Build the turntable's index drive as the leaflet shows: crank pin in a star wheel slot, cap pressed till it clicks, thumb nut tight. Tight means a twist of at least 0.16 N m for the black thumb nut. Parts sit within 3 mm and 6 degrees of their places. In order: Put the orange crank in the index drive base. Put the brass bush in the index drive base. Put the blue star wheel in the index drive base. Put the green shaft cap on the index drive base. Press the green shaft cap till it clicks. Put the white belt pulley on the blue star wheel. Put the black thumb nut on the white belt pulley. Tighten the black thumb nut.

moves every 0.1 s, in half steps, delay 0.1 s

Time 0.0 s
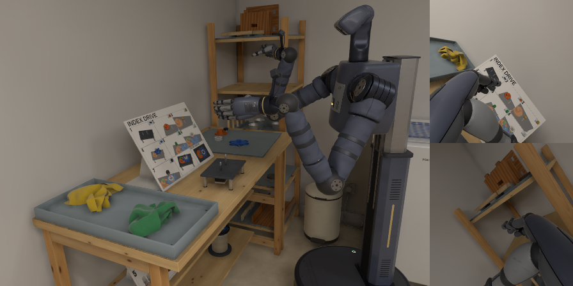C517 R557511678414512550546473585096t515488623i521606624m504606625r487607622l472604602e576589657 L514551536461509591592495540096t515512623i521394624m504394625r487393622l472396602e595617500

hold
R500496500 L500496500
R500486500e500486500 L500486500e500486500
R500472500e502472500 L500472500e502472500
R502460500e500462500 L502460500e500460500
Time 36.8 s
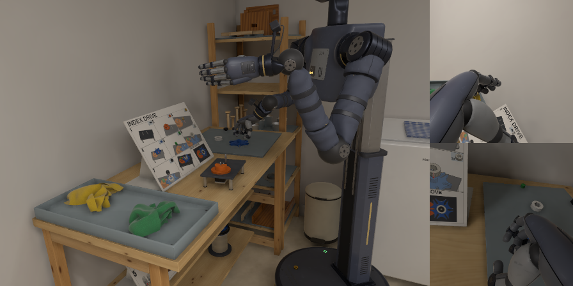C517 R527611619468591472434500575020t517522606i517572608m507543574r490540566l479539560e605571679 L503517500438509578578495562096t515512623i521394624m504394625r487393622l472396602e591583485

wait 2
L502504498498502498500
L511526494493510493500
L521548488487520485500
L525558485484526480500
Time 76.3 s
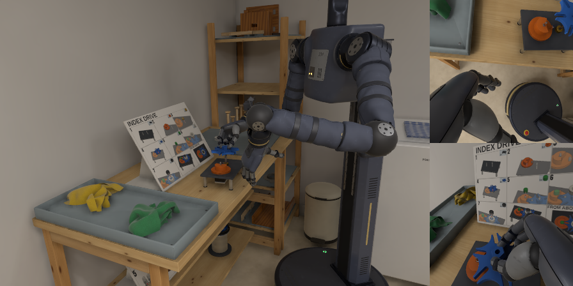C517 R508598552473564428406500535007t515532624i515563625m507545563r490542556l478542551e590592641 L538594484560564547577437488096t515512623i521394624m504394625r487393622l472396602e606564449

hold
R504508502500502500500
R506516502500504500500
R504518500
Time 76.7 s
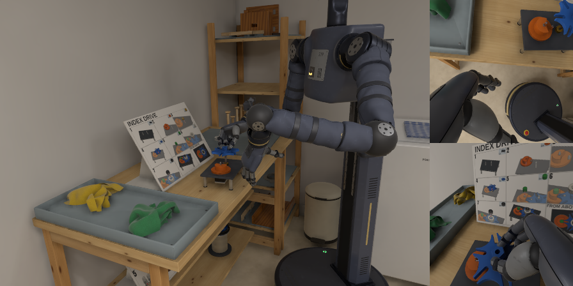C517 R509599553472564429407500536007t515532624i515563625m507545563r490542556l478542551e591592641 L538594484560564547577437488096t515512623i521394624m504394625r487393622l472396602e606564449

R500516500
R500520500
R500526500
R500526500
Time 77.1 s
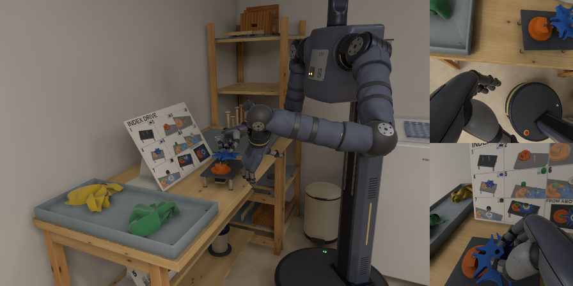C517 R509604552472564429407500536007t515532624i515563625m507545563r490542556l478542551e593593640 L538594484560564547577437488096t515512623i521394624m504394625r487393622l472396602e606564449

R500522502e504498506
R500518502e502498506
R500518500e504500502
R502514500
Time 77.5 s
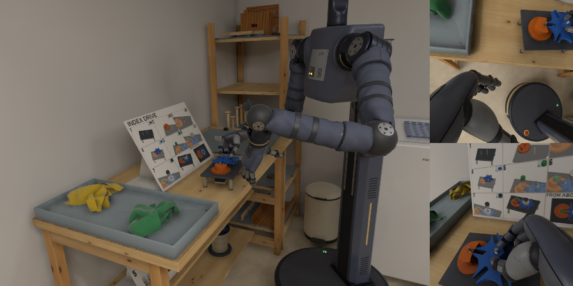C517 R509609552472564429407499536007t515532624i515563625m507545563r490542556l478542551e594593641 L538594484560564547577437488096t515512623i521394624m504394625r487393622l472396602e606564449

R500510502t500518494r500501500
hold
hold
Rt500514496i502485495
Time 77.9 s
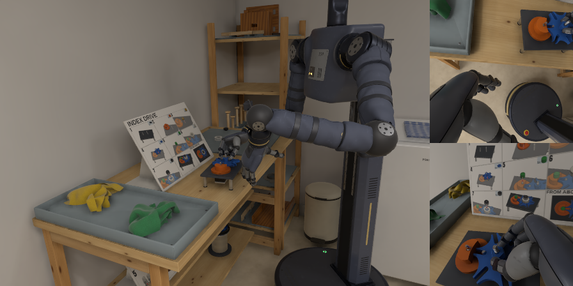C517 R509610552472564428407500536007t515532624i515563625m507545563r490543556l478542551e595593641 L538594484560564547577437488096t515512623i521394624m504394625r487393622l472396602e606564449

R500500500t500505499i501495499
R502498500t500499500i500501500
R502494502t500498500i500502500
R500474508500502500500t500497500i500503500
R496454518500504500500t500496500i500503500
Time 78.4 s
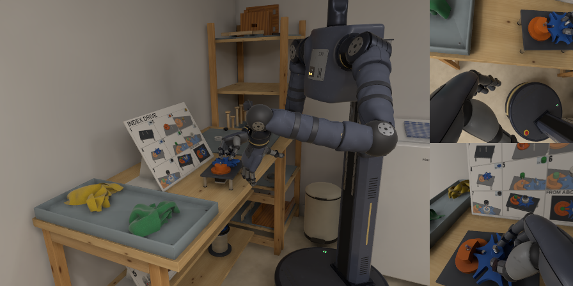C517 R509610553472564429407500536010t515530624i515565625m507545563r490543556l478542551e595593641 L538594484560564547577437488096t515512623i521394624m504394625r487393622l472396602e606564449

R489458546500508500500t500494500i500504500m500499505r500498503l501498504e495492530
R482472578500512502500i500504500m500500506r500499503l500499503e503486550
R480484596498514502500m500500506r500498507l501498506e513482558
R477488603496516502500m499500506r500500504l500499503e520480561
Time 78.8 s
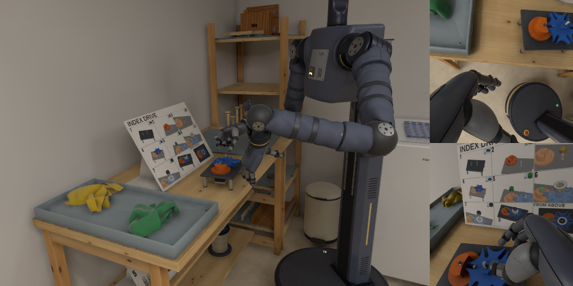C517 R506602563467564431409499542017t515524624i515569625m507544567r490542559l478541553e595591647 L538594484560564548577437488096t515512623i521394624m504394625r487393622l472396602e606564449

R477492605496518502500r500500504e523476557
R477494603496520502500r500500502l500500502e525476553
R475496603496522502500m500500502e527476547
R475498605496522504500r500500502e529476541
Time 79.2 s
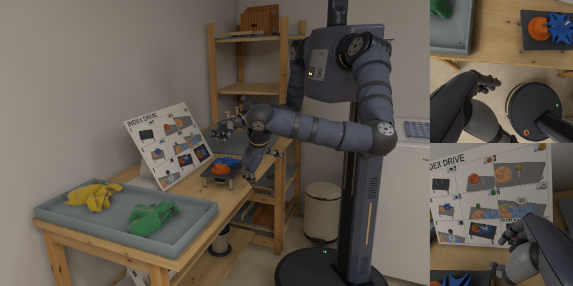C517 R501600586458562434416500554019t515523624i515571625m506543573r490541564l478539557e599586660 L538594484560564547577437488096t515512623i521394624m504394625r487393622l472396602e606564449

R477500605496520504500r500500502l501500502e531476537
R477502605496520504500r500499501e527480533
R477500603496522504500e521482527
R477500603498524502500e517482522
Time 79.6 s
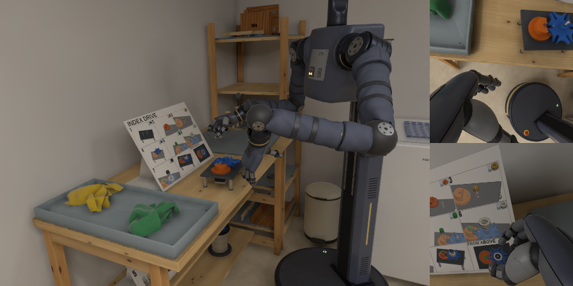C517 R495599609446558439425500566019t515523624i515571625m506543574r490541566l479539559e605580668 L538594484560564547577437488096t515512623i521394624m504394625r487393622l472396602e606564449

R477502603500522500500
R475504603502522498500
R475504603502522496500e497484520
R475504603504522494500e491482524
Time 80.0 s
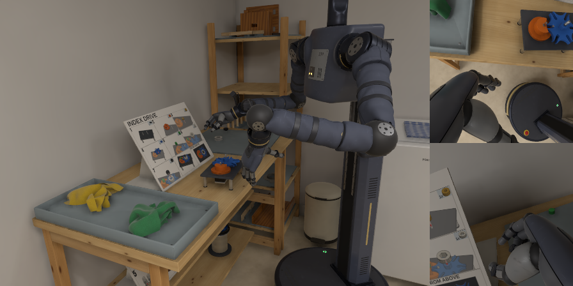C517 R490600633437558449437500578019t515523624i515571625m506543574r490540566l479539560e608576673 L538594484560564547577437488096t515512623i521394624m504394625r487393622l472396602e606564449

R475504603506522494500e487482522
R475506603506522492500e481480522
R475508603504522490500e477480521
R475512601504520490500e476482519
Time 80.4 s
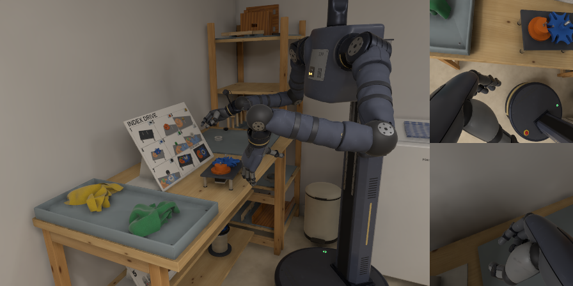C517 R484601656432563461450500587019t515523624i515571625m506543574r490540566l479539560e606572679 L538594484560564547577437488096t515512623i521394624m504394625r487393622l472396602e606564449

R476516597504518490500e474484517
R476520593504518492500e472486513
R480524580504514494500
R484528562504512494500
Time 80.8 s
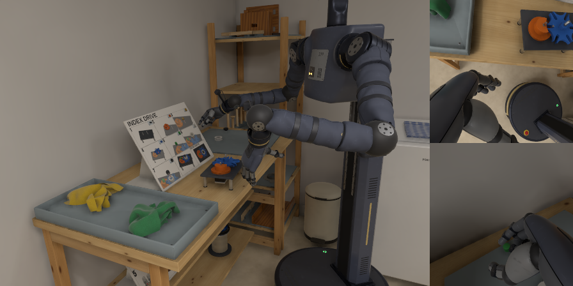C517 R479605678432568473463501593019t515523624i515571625m506543574r490540566l479539560e600568683 L538594484560564547577437488096t515512623i521394624m504394625r487393622l472396602e606564449

R491532544502510496500
R495532528500508498500
R496530516500506500500
R498526508
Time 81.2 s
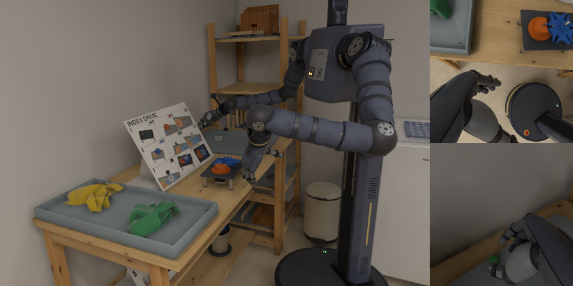C517 R476612689432570478470500595019t515523624i515571625m506543574r490540566l479539560e596569681 L538594484560564547577437488096t515512623i521394624m504394625r487393622l472396602e606564449

R500514502500502500500
hold
hold
R488516496
